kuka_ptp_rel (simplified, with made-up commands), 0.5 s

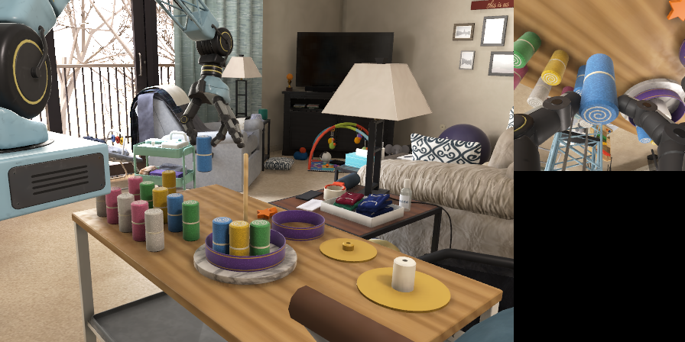R joints -36 48 -26 86 17 69 73, 701 214 238, -28 -12 -95, 39 -92 0, 38, tips 0 -32 176, 30 98 175, 0 29 178, -30 107 171. Torso joints 554. Camera -226 -736 473, 75 61 -24, 64 -77 1

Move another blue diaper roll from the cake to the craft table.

PTP_REL {A1 -4.46, A2 5.43, A3 1.74, A4 -10.95, A5 -1.37, A6 4.57, A7 -1.90}
GRIP(22.6)
SET_torso({t1 0.9})
